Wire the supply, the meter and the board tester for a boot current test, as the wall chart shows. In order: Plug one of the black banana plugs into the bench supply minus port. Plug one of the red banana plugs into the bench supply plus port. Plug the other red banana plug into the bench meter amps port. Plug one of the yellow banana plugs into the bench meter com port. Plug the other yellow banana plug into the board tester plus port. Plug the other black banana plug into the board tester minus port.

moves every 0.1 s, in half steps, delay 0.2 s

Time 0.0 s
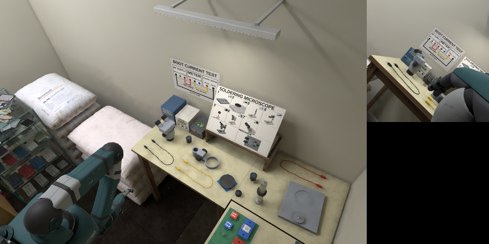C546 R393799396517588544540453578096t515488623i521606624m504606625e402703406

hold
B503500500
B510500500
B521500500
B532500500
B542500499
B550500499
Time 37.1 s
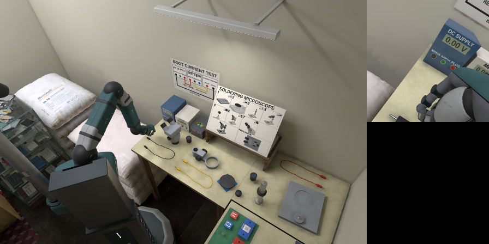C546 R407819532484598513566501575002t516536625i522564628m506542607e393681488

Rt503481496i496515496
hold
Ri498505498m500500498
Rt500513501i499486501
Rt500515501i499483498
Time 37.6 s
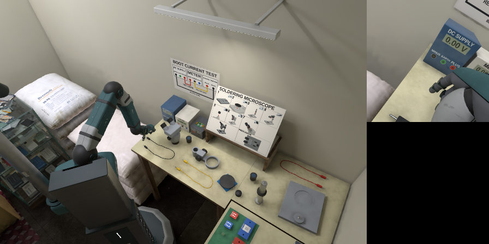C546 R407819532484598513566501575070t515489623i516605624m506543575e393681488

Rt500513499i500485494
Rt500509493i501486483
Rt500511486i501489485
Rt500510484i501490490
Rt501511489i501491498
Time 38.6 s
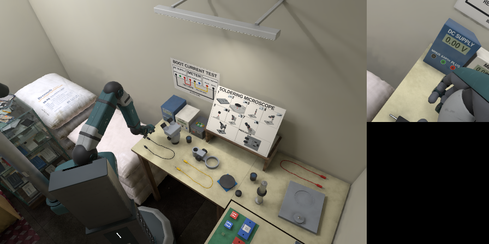C546 R407819532484598513566501575017t517524606i517569608m506543574e393681488

Rt500502500m500500501
Rt500501500i500499501m500500501
Rt501508498i502492497m500500498
Rt500501500i500499500m499500500
Rt500500501i499502501m500500501
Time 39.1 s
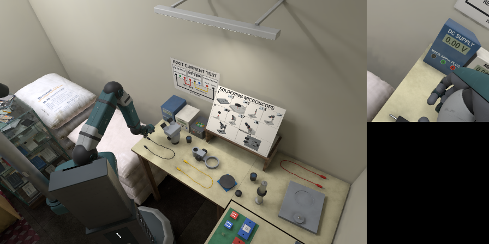C546 R407819532484598513566501575013t517526606i518565607m506543574e393681488

Rt500498501
hold
Ri500501500
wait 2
R497504503
R494508502500498500500
R490514504
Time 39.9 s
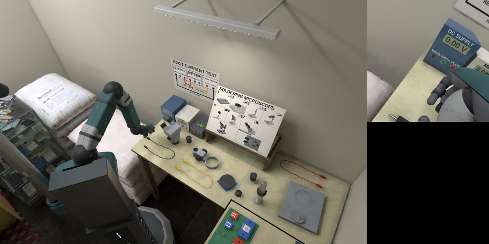C546 R407819532484598513566501575012t517528606i517566608m506543574e393681488

R488518505500496500500
R487524506500496500500
R487528506500496500500
R491532505500496500500
R495532504
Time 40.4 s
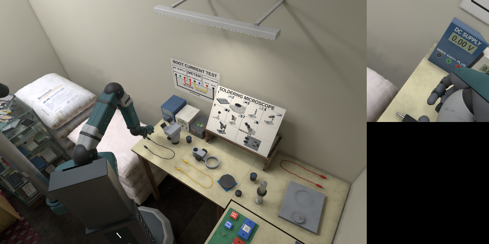C546 R405822533484598513564501577012t517528606i517566608m506543574e392685491

R498530501
R500526500
R500518500
R499512498
R500506500
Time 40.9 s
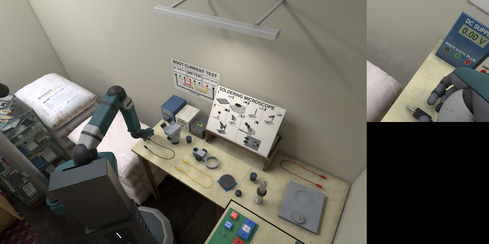C546 R403831534484598512563501578012t517528606i517566608m506543574e392692494

hold
hold
hold
R499500498
R499502498
R497504497
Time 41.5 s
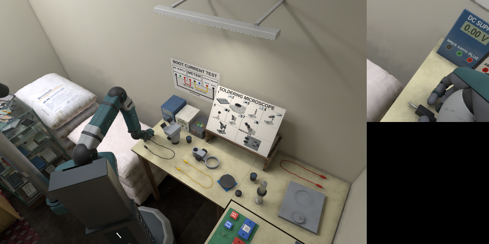C546 R403833534484598513563500578012t517528606i517566608m506543574e393694494

R497506497
hold
R500502500
R500502500
hold
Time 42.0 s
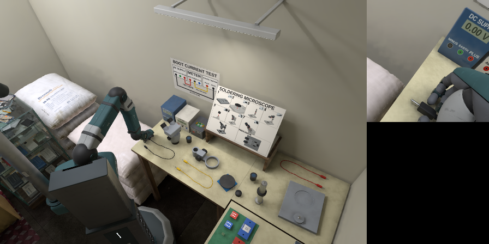C546 R403834533484598513563501578012t517528606i517566608m506543574e393695495

R500502500
R500502500
R500502500
R500504500
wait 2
Rt500505500i500495500
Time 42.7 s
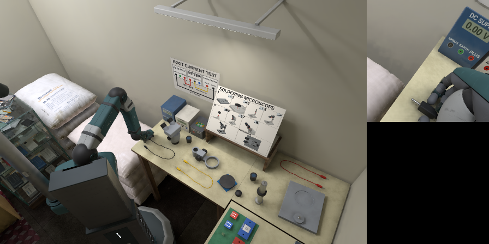C546 R403834533484598513563500578012t517528606i518566607m506543574e393696495

R500502500
hold
Ri500495500
hold
Rt500502500i500495500
Rt500503500i500495500
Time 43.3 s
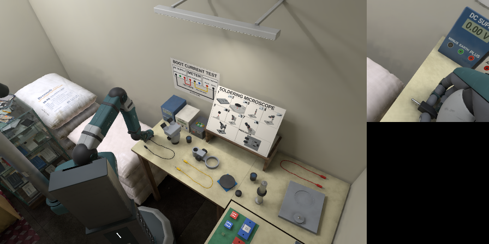C546 R403834534484598513563501578005t517532606i518561607m506543574e393696495

Rt500499500i500499500
Rt500501499i500499499m500500499
Rt501502499i501498498m500500497
Rt501503499i501497499
Rm500500497
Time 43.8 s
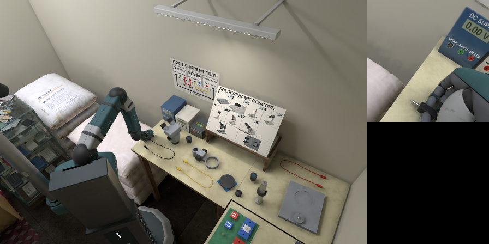C546 R403834534484598513563500578003t517533606i518557608m506543574e393696495

Rt500502499i500496499m500500497
Rm500500497
Rm500500497
hold
Rm500500497
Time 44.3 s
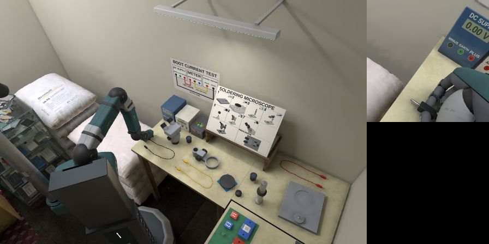C546 R403834534484598513563500578001t518534606i518557608m507544569e393696495

R500496500
R499488498
R502482499t500502499i501497498m500501499
R502480499t500501500i501498499m500501500
R500482500m500500501
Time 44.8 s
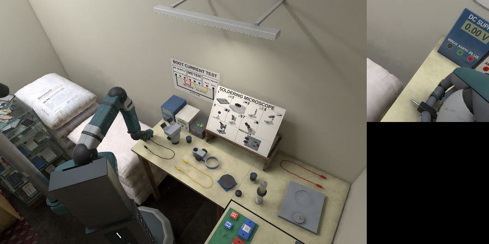C546 R402833533484598513563500578001t518534606i518557608m507544565e393695495

R498482501m500500502
R498482501
R500482500
R500486500
R500492500
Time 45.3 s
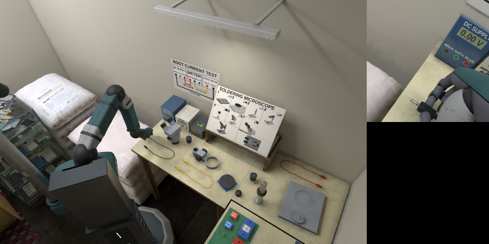C546 R402828533484598513563500578002t518534606i519557608m507544567e392690493

hold
hold
hold
R501498502500502503500t500502499i500496498
R502494506501506504500t500503499m500500499
R504490507501512510500t500504498i500495498m500500498
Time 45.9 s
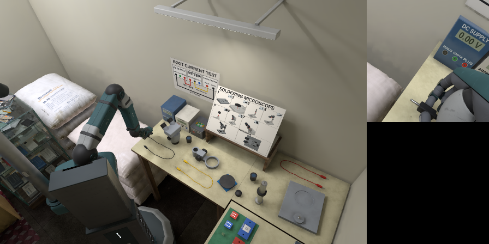C546 R402826533483598513563501578002t518534606i519557608m507544567e392688492

R504488510501516513500
R502486514500518516500m500500498
R502486517499522517500
R505486517500524518500
R507486518500524518500
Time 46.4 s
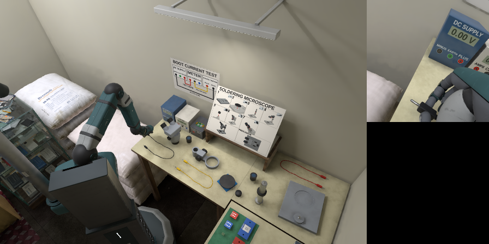C546 R403824536475596516572508569002t517534606i518557608m507544565e391686491

R506488516497524518500
R506488516497524518500
R506492516499526517500
R508496515499526517500
R509500513496526517500
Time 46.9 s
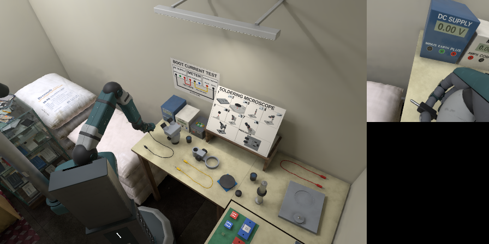C546 R404820541464591522583521551002t517534606i518557608m507544564e391683490

R509500513496524517500
R509500513498526515500
R509502513498526515500
R512502514495526515500
R512500514495526515500
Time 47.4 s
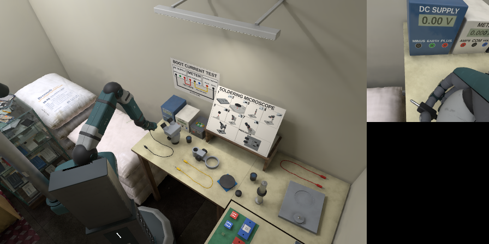C546 R405820545456585529589536530001t517534606i518557608m507544564e391683490

R511500512495526515500
R511502512493526514500
R511502512493526514500
R509502513493526514500
R510502515493528514500
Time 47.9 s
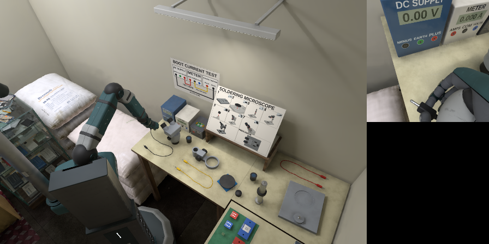C546 R408820549453580536587549506001t517534606i518557608m507544564e392685491

R510504515492528512500i501495497
R509506513492526512500
R509506513492526512500
R510504515492528509500
R513504515491528511500
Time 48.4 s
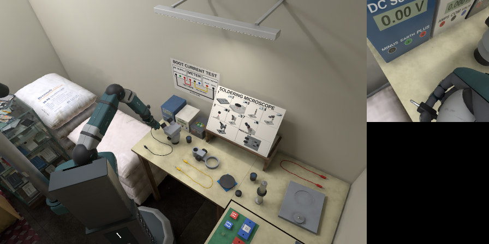C546 R410821553453577543579558482001t517534606i518557608m507544564e392688492

R512506514489526509500
R510508515489526509500
R509508513491524508500m500500499
R508506509492520507500
R507504508495514504500
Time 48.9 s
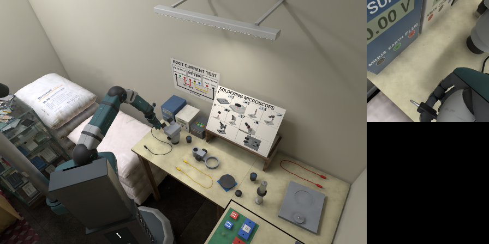C546 R413823557457577547566562458001t517534606i518557608m507544564e393693494

R505502506497510503500
R501500504
R500500500498502501500
hold
R500500500
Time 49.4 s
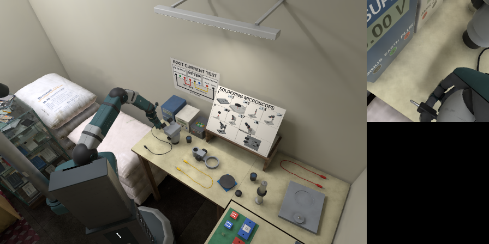C546 R414824559460577549560563450001t517534606i518557608m507544563e393696495

Ri501494497
R504500505t501506498i502493496
R507502508502500499500
R512502511504502499500i501493496m500501500
R516504512504502499500t501506497
R519504515506504498500
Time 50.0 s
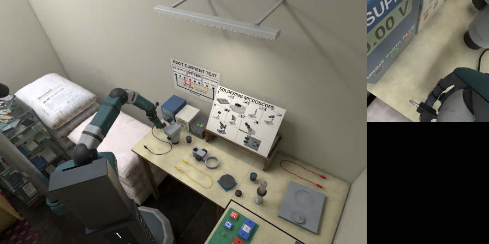C546 R415824560460577549560563450001t517534606i520557608m507544563e394697495

R523504520506504498500
R521504518506502498500
R519502515506502498500
R513502512
R511500509
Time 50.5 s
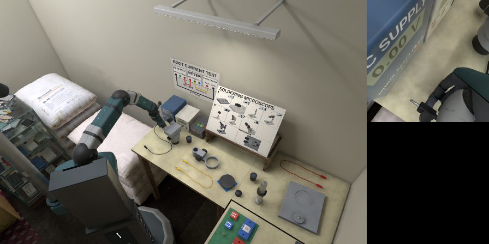C546 R421825564463576553560564451002t518534606i518557608m507545563e395700495

hold
hold
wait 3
R501500502t501508496i502491494
R501500504t501509496
R504500507502500499500
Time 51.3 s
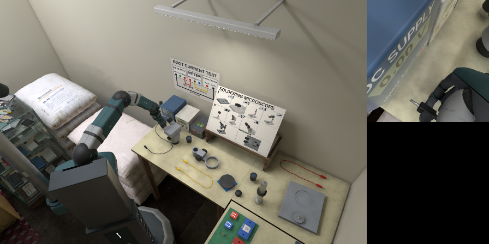C546 R422825566463575555560564452002t518534606i518557608m507545563e396702495

R505500509
R508500512
R510498515
R509498513502498499500
R506498510
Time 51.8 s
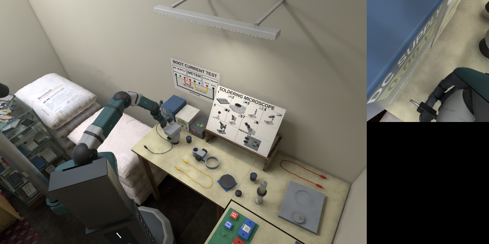C546 R424825568464575555560564452002t518534606i519557608m507545563e396704496

R504500507
R504500507
hold
hold
hold
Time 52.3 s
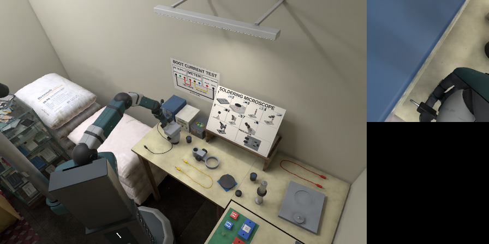C546 R425825571464575555561564453002t518534606i519557608m507545563e397706496

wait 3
R503500500
hold
hold
R501500502
hold
R501500502
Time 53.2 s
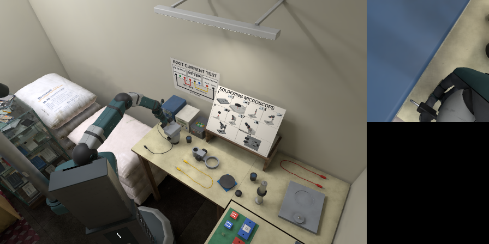C546 R426825571464575555561564453002t518534606i519557608m507545563e397706496

R501500502
R503500503
hold
R501500502
hold
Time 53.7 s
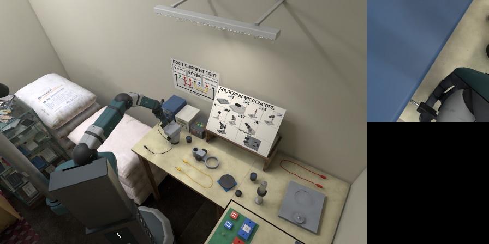C546 R426825572464575555561564453002t518534606i519557608m507545563e397707496

R501500502
hold
R501500502
R501500502
R501500502
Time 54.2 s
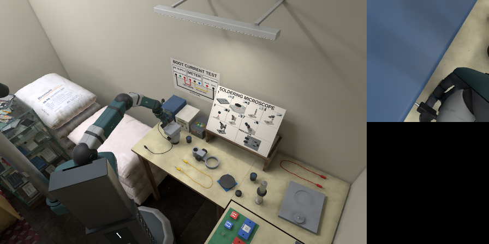C546 R427825572464575555561564453002t518534606i519557608m507545563e397707496

R503500503
hold
hold
R501498502
R503498503
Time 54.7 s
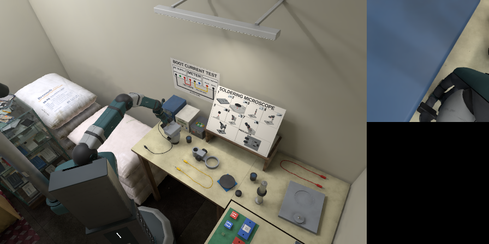C546 R427825572464575555561564453002t518534606i519557608m507545563e397708496

hold
R503500503t501511495i502489493
Rt502513494i503487492
Rt502515492i503485490
Rt502517491i504484489
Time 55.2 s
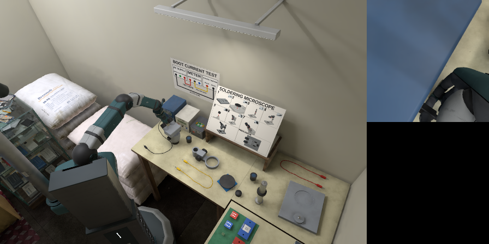C546 R427825573464575555561564453002t517534606i518557608m507545563e397708496

Rt502519489i504482487
Ri504481486
hold
R503498503
hold
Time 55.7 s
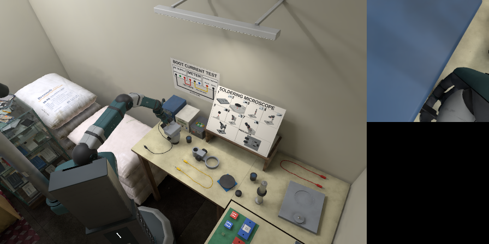C546 R427825573464575555561564453002t517534606i519557608m507545563e397708496

R502498506
hold
R502498506
hold
R501498504
R501500504
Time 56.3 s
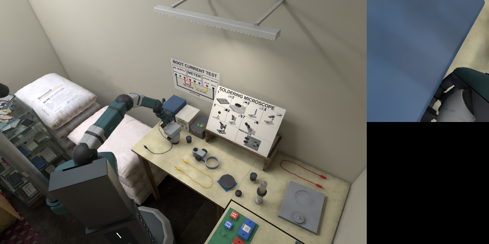C546 R428825573464575555561564453001t517534606i519557608m507545563e397709496

R504500505
hold
R504498507
R504498507
hold
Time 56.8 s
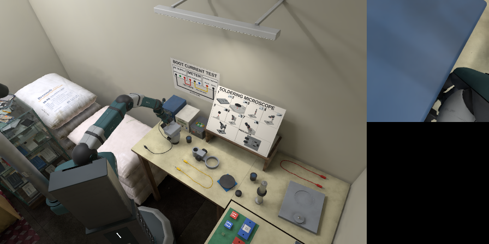C546 R428825574464575555561564453001t517534606i519557608m507545563e397710496

R507498508
hold
R506500510
hold
R505498509
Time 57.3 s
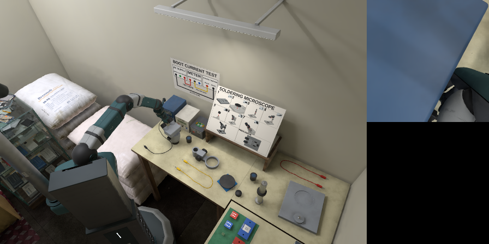C546 R428825574464575555561564453001t516535606i519557608m507545563e398710496

hold
R506500510t505519489
R506500513
R501502502500500500500
R500500500
